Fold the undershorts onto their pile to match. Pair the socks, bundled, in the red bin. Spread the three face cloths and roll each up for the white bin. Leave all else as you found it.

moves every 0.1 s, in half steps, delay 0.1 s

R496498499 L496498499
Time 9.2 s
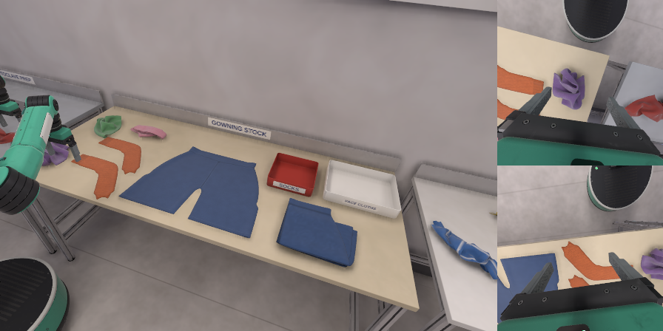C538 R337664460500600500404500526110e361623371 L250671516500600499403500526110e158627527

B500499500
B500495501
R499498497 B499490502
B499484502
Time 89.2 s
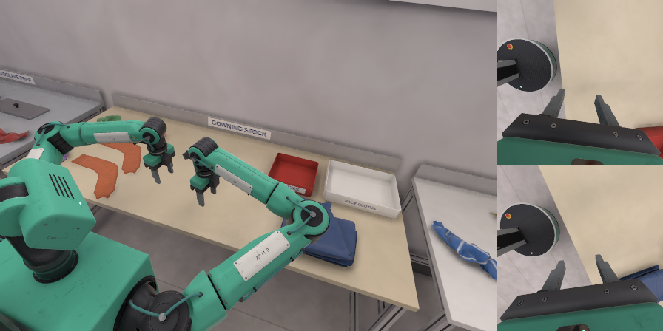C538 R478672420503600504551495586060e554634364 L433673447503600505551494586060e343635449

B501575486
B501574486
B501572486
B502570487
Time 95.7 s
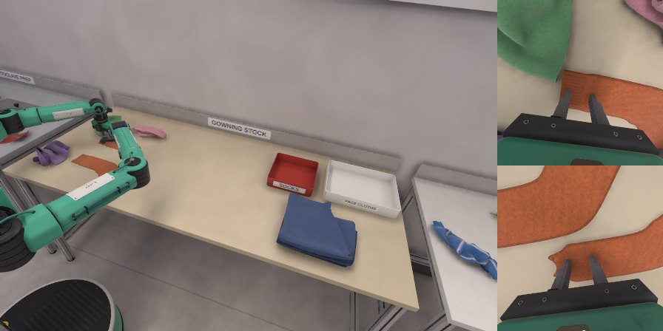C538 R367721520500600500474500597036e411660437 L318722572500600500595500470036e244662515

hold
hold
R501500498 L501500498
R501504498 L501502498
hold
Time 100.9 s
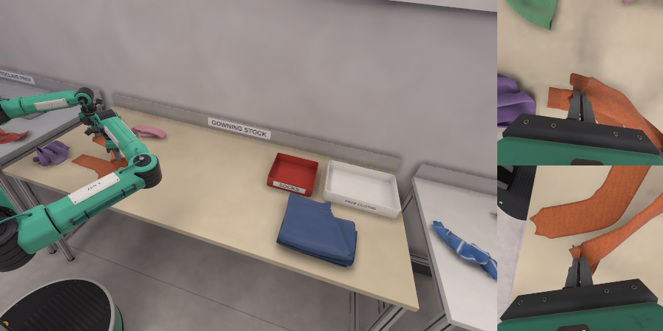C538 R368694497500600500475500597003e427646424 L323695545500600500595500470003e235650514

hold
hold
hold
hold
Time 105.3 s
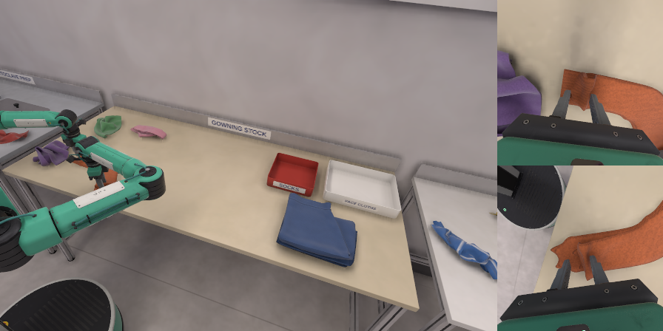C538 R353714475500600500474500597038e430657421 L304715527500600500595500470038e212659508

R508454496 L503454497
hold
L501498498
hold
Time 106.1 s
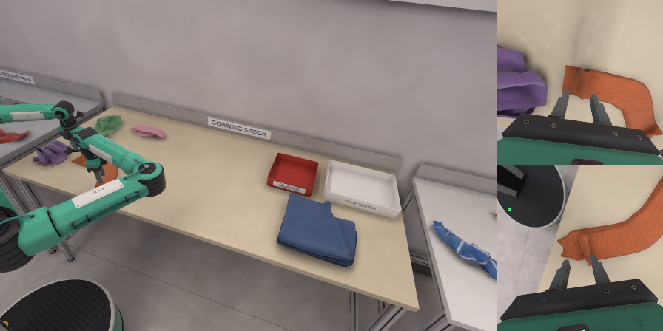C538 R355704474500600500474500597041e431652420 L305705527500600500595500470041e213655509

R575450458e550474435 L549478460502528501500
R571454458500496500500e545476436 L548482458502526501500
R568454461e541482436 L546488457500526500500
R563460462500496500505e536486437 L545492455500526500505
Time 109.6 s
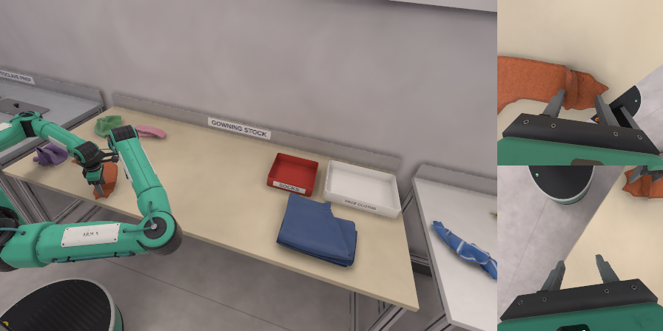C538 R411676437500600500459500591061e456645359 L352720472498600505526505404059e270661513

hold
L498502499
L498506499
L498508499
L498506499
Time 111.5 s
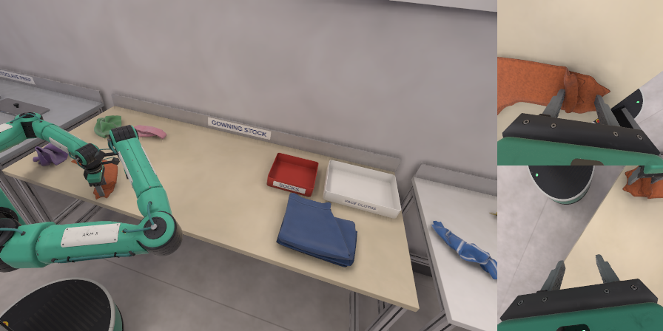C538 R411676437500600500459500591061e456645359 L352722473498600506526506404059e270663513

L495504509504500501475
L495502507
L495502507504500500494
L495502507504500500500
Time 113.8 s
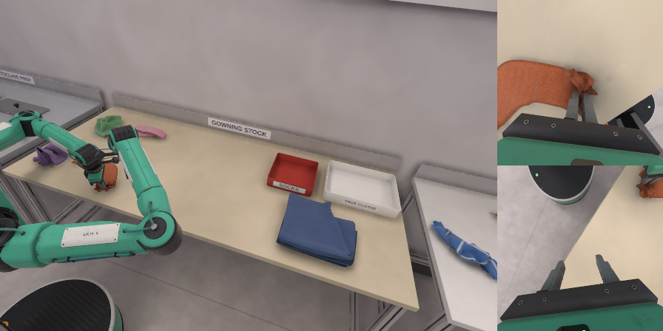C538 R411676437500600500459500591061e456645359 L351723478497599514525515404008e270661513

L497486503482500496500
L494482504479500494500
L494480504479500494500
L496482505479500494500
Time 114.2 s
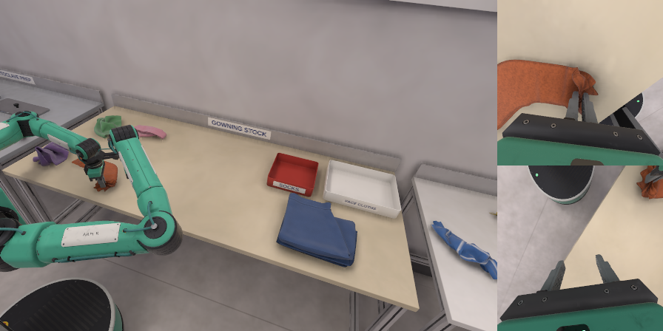C538 R411676437500600500459500591061e456645359 L350720479499600502526502403007e266662514

L496484505477500494500
L495486507475500493500
L495488509475500493500
L494488511475500493500
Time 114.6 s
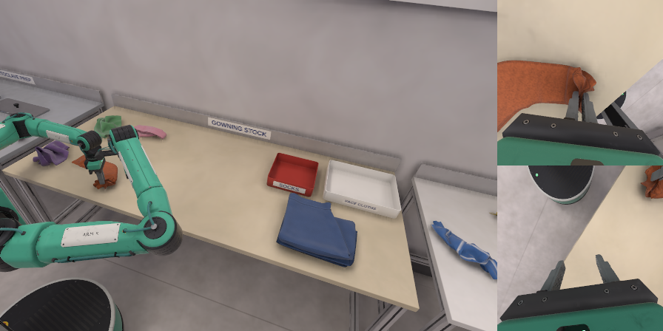C538 R411676437500600500459500591061e456645359 L350717480504599485526484405007e259664514

L494488511473500492500
L493488514475500493500
L494490517475500493500
L494490517473500492500
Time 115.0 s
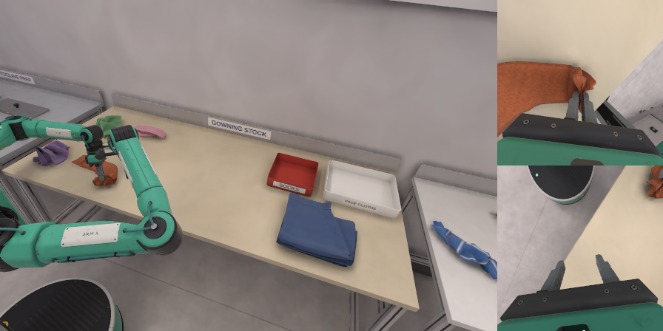C538 R411676437500600500459500591061e456645359 L349715483509594467524466409007e253668514

L494492517473500492500
L493496519473500492500
L491502518470500493500
L491506518469500493500
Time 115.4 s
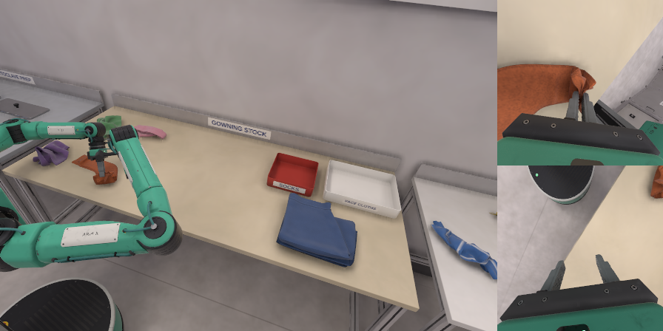C538 R411676437500600500459500591061e456645359 L348714487514585449522447418007e248673514

L492512521469500491500
L492516523469500491500
L492516523471500491500
L495510513483500494500
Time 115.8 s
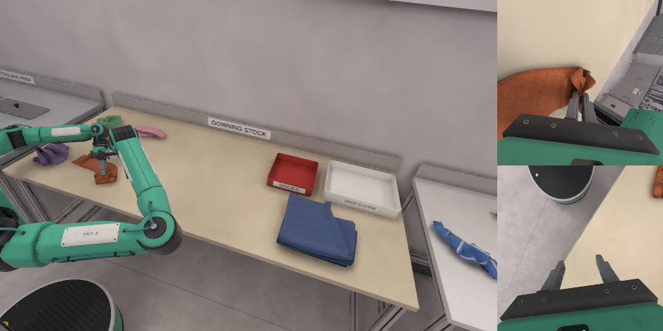C538 R411676437500600500459500591061e456645359 L347717492519570431518428433007e245681512

L497504503
hold
hold
hold
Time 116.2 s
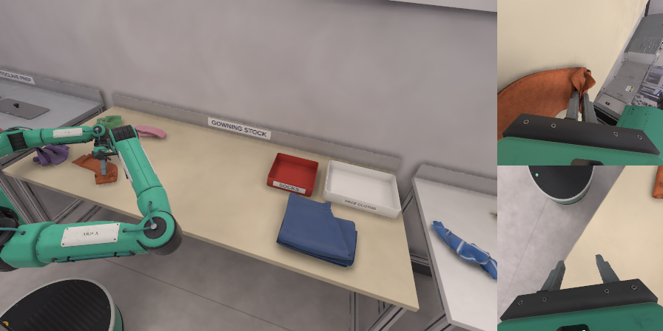C538 R411676437500600500459500591061e456645359 L346718493520566428517425436007e245684511

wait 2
L500496496500500500503
L500496494500502500513
L500494494
L500492496
L497488503506498502500
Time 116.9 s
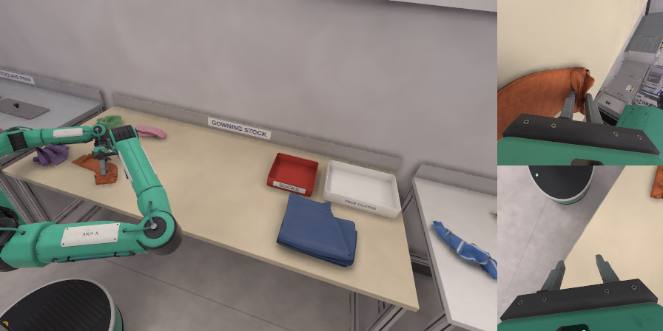C538 R411676437500600500459500591061e456645359 L347717493519566427517425436020e245683511

L494484511509498503500
L494478515512500502500
L493476519514500503503
L494476517514500503500
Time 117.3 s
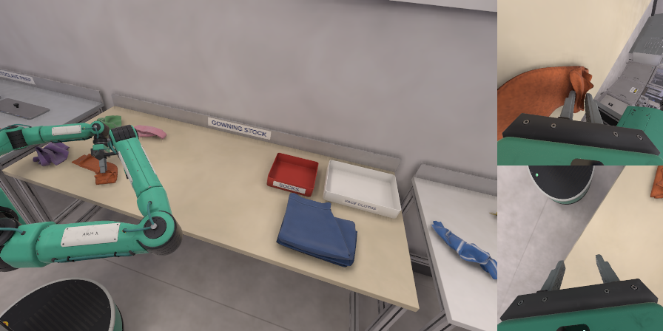C538 R411676437500600500459500591061e456645359 L346714494519570431518429432020e245680512

L493478512515500506500
L495482509523500506497
L497488503531500507500
L498490499535500509500e510456508
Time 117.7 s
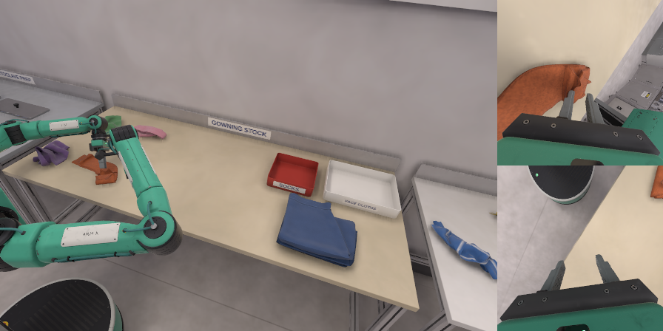C538 R411676437500600500459500591061e456645359 L345710498516579441521439423020e245674513

L500490496537500509500
L501488492537500509500
L502488488537500509500
L504490484536500511503
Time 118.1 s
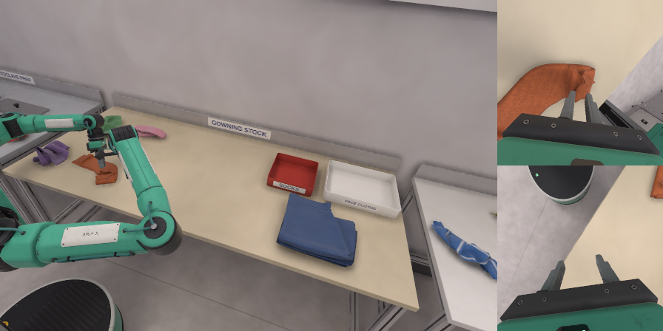C538 R411676437500600500459500591061e456645359 L345708497509594467524466409020e248663515

L503492480537500509500
L505494476537500509500
L505494476533500508500
L503494482521500506500
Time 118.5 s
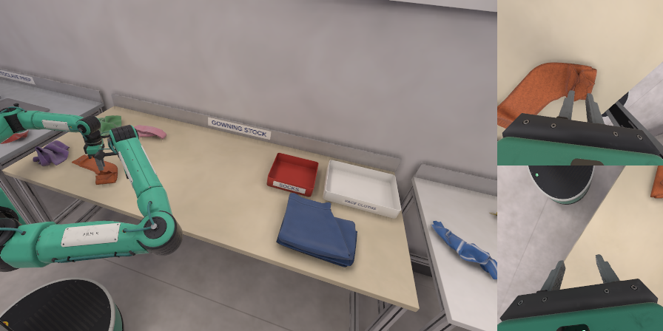C538 R411676437500600500459500591061e456645359 L347707493502600494526494404023e255656515

hold
hold
hold
L500508500500500500520
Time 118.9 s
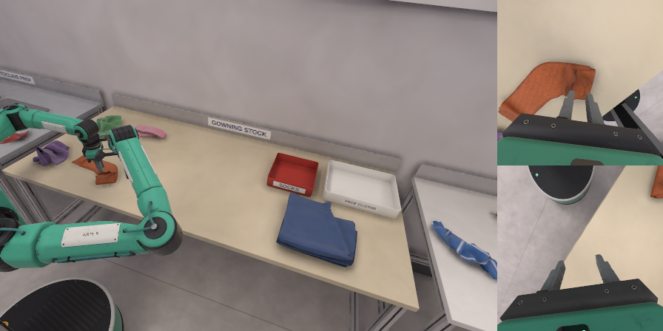C538 R411676437500600500459500591061e456645359 L347706491500600500526500403023e257655515

L504516500502500501540
L504520500502500501531
L504518501502500501531
L504518501502500501500
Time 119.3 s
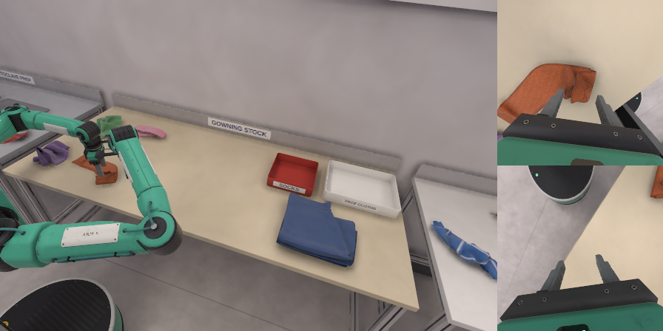C538 R411676437500600500459500591061e456645359 L348709491499600501526501403064e258656515

L504518500503500499500
L503520499503500499500
L498522499
L497522501
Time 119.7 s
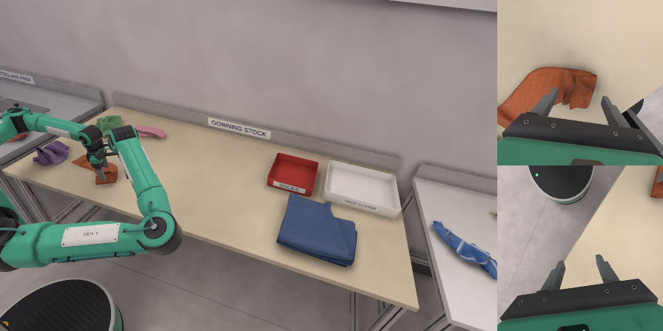C538 R411676437500600500459500591061e456645359 L349713492499600503525503403086e259658515

L497522501
L498522499
L499520497
L498510499
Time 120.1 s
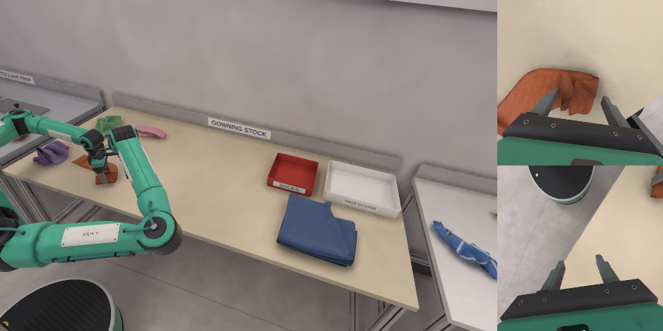C538 R411676437500600500459500591061e456645359 L349719492499600503525503403086e259661515

hold
hold
hold
L498504499
L498508499
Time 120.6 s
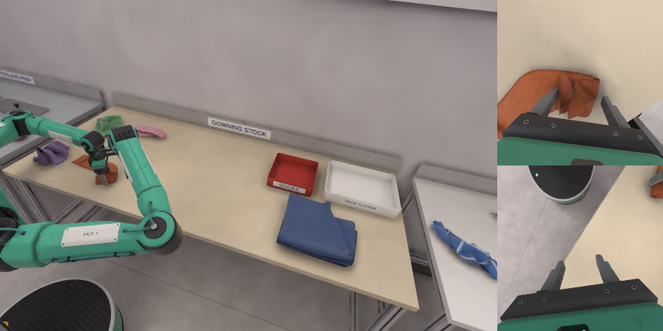C538 R411676437500600500459500591061e456645359 L349720492499600503525503403086e259662515

L498510499
L498510499500500500492
L497506503
L495502507502500501483
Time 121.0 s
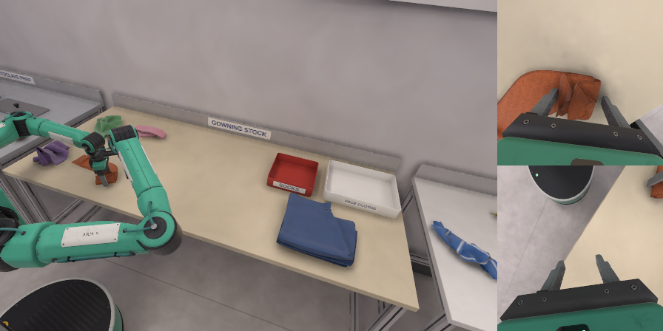C538 R411676437500600500459500591061e456645359 L349722492499600503526503403086e259663514

L495498509
L495498509502500501475
L495498509502500501500
L495500507502500501489
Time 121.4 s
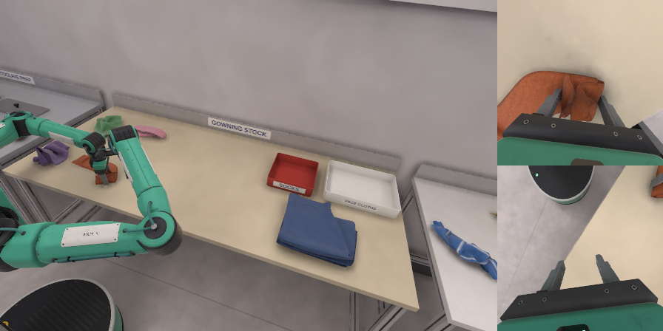C538 R411676437500600500459500591061e456645359 L348723494499600504526504403063e259663515

L497498509504500500500
L497498509504500500492
L495498509
L495500509502500501491
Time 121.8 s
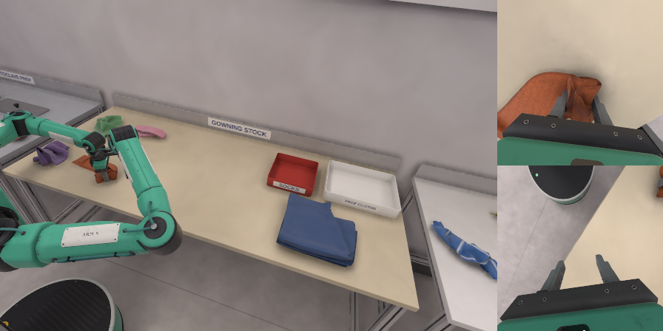C538 R411676437500600500459500591061e456645359 L348723496498600507526507404044e258662515

L495498509
L495498507502500501492
L495498509
L497500509502500501491
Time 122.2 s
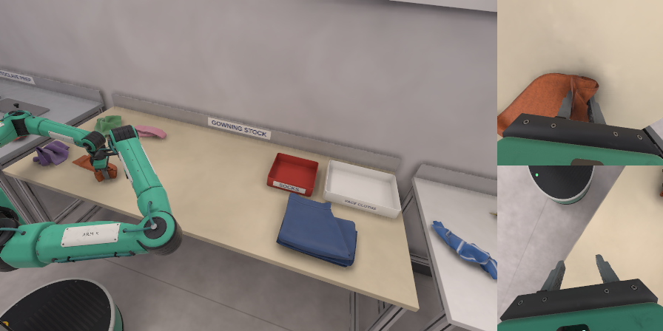C538 R411676437500600500459500591061e456645359 L347723498498600508525508404027e258662515

L497498509
L495498509504500501494
L495498507
L496500505501500498494
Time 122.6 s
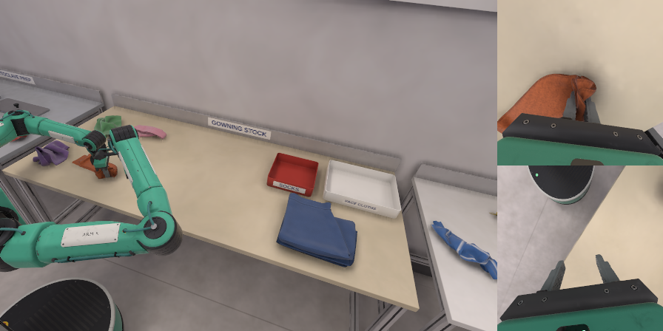C538 R411676437500600500459500591061e456645359 L347722500497600509525510404014e257661515

hold
L497500503
hold
hold
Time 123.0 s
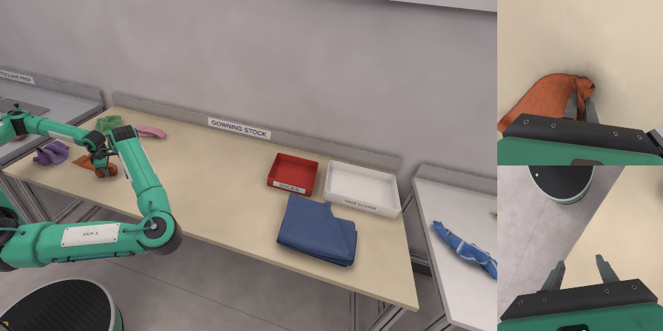C538 R411676437500600500459500591061e456645359 L346723501498600509525510404011e257661515

L498498499500500500505
hold
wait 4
L497492501492494497500
L495486502483490494500
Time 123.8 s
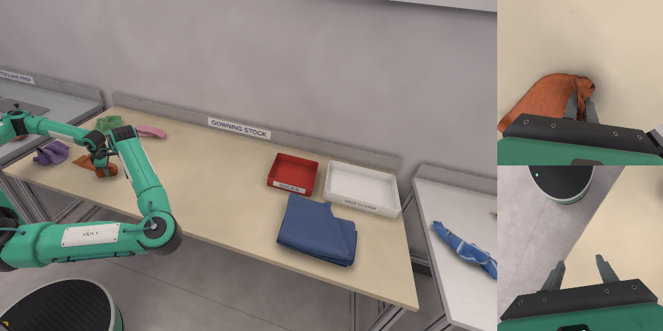C538 R411676437500600500459500591061e456645359 L347722501498600509526509404011e257661515

L494484504479490492500
L494484504479490492500
L494486504477490494500
L494488504477490494500
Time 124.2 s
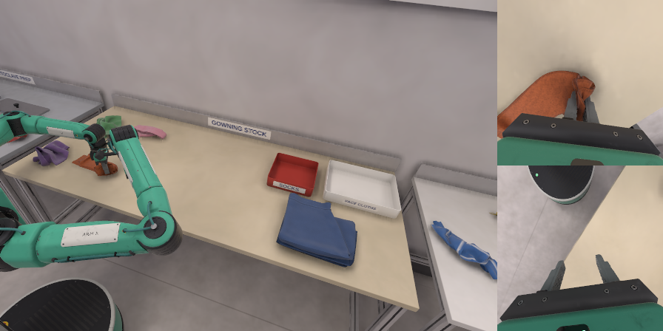C538 R411676437500600500459500591061e456645359 L346719502503600494534493406011e252663515

L494490504480486490500
L494490504481482489500
L494492504481482489500
L493492508481482489500
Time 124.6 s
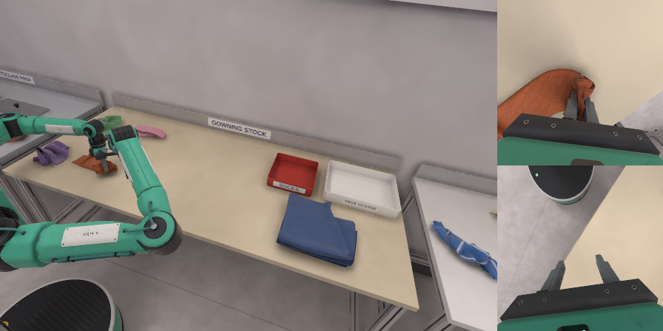C538 R411676437500600500459500591061e456645359 L345717503511597479542477412011e247666515

L493492506481482489500
L491492507483482487500
L492492505483484487500
L492494505481484489500
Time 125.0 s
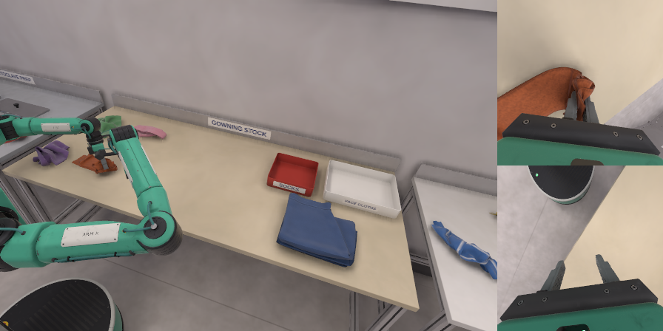C538 R411676437500600500459500591061e456645359 L344716505522593469551462422011e240669514

L491494507481482489500
L491496507481482489500
L492496505482482485500e465514491
L492498505484480481500
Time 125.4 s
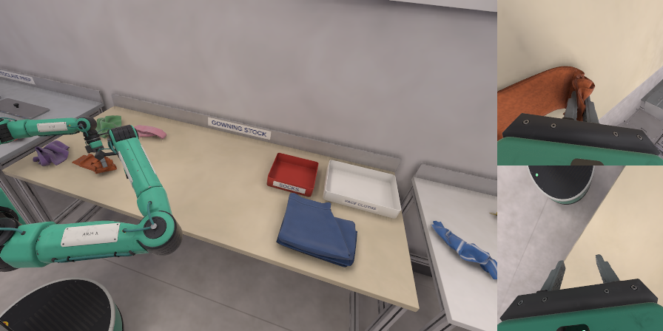C538 R411676437500600500459500591061e456645359 L342715506534585460556447436011e233673512

L492498505484480481500
L492502505484480481500
L493504506484480481500
L493506508482480480500
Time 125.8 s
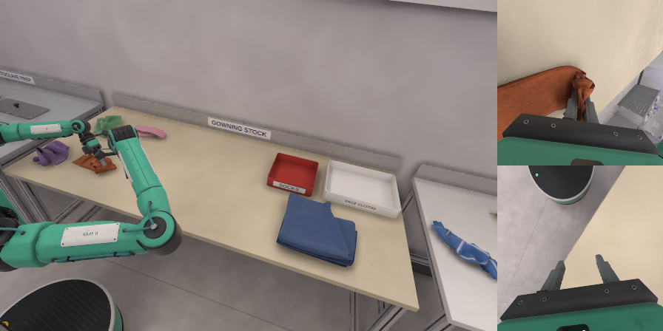C538 R411676437500600500459500591061e456645359 L341716508554573457556431453011e221678508

L491506507482480479500
L489506507485480482500
L493504502492488488500
L498500499
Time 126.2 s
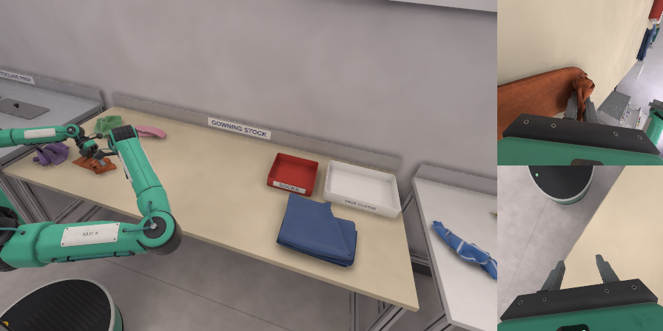C538 R411676437500600500459500591061e456645359 L339717510567562458552421467010e214682505

hold
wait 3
L499498497
L501500496
hold
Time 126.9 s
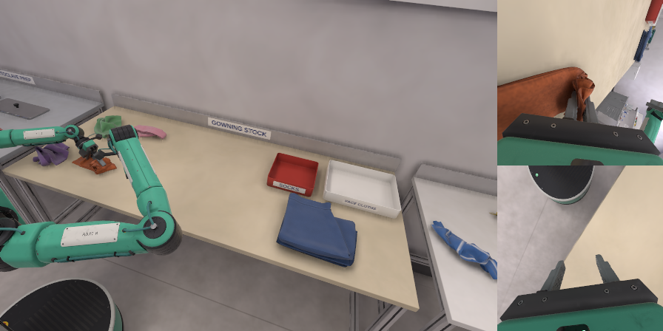C538 R411676437500600500459500591061e456645359 L339717510567561458551421468010e213683504

L499498497
hold
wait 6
L501498498498500499510
L503496497498500499507
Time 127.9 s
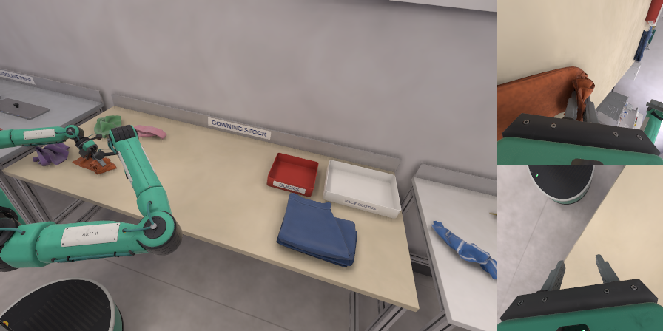C538 R411676437500600500459500591061e456645359 L339717509567561458551421468010e213683504

L504494495500500500508
L504492495
L499490497
L490486503503500503500
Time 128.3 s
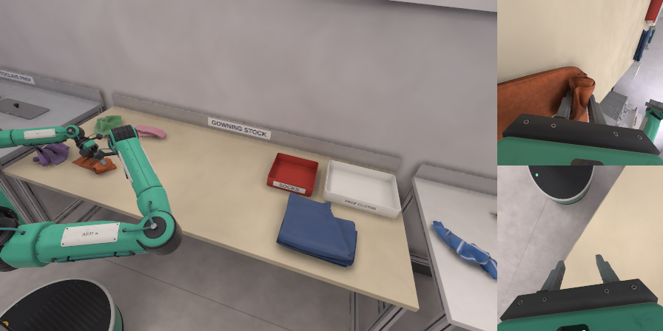C538 R411676437500600500459500591061e456645359 L340717509567561458551420468028e214683505

L482480508505500508500
L474476514505500508500
L468472518505500508500
L470474517505500508500
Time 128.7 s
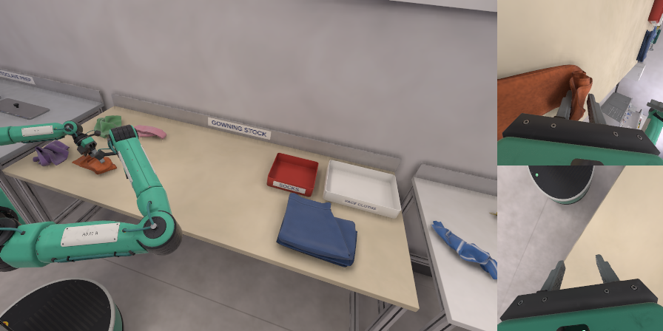C538 R411676437500600500459500591061e456645359 L337713511565565459555424466028e212680505

L476476512507500511508
L485484507510496519500
L492486504513494528511
L496490500516492532500
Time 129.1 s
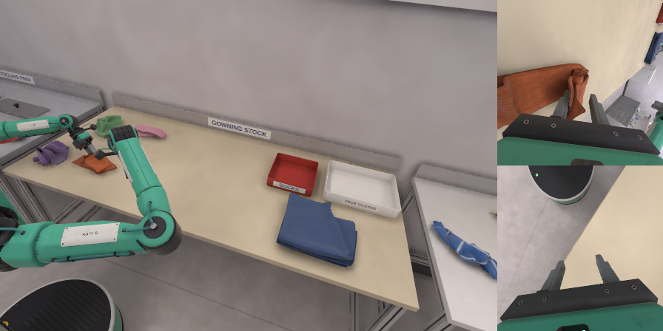C538 R411676437500600500459500591061e456645359 L332709514559572464562431463036e211674506

L495490502518492532507
L496490500518492532500
L496488500515492533506
L498490499515492533500
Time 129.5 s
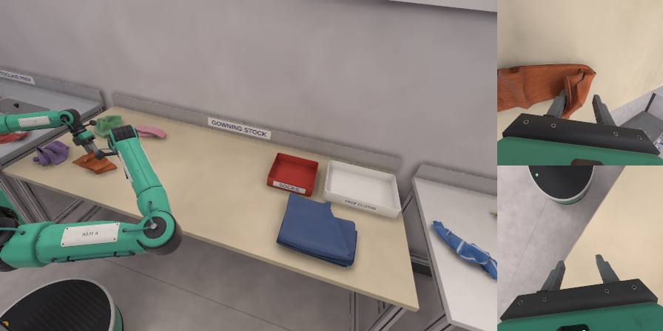C538 R411676437500600500459500591061e456645359 L331707515541588476578452459050e217667510

L501492498516492532507
L501494496516492532500
L504492495518492532507e563464515
L507492494518492532500e570464513
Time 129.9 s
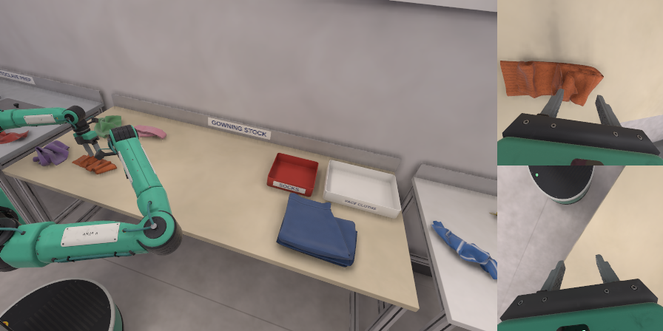C538 R411676437500600500459500591061e456645359 L331705515520597489589477460063e228660513

L510494491515494529500e569470511
L507498494508496518500
L501498496504498508500
L496498499
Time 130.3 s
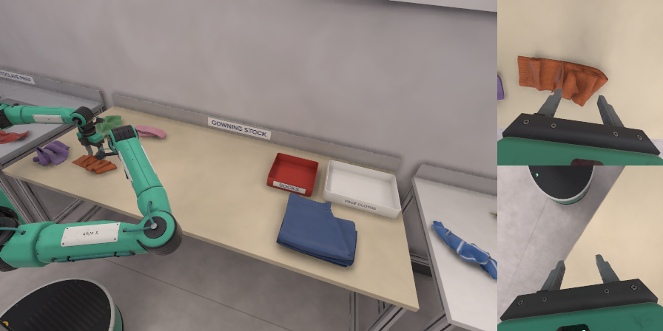C538 R411676437500600500459500591061e456644359 L333704514501600499593499463070e239654515

hold
hold
hold
hold
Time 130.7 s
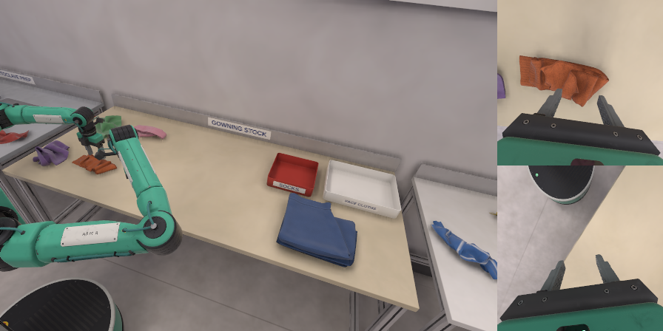C538 R411676437500600500459500591061e456644359 L333704514500600500593500463070e240654515

hold
L520506492505508508496
L541514487512516519493
L549518484514520525500
L543516486514520525496
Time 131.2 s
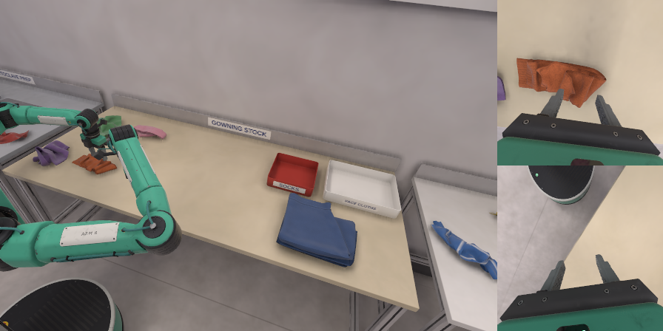C538 R411676437500600500459500591061e456644359 L337706512493600504591508458063e248653515

L536514490515520523500
L529514491513520522497e577472488
L517516495513520522500e567462486
L509514499513518522500e557460485
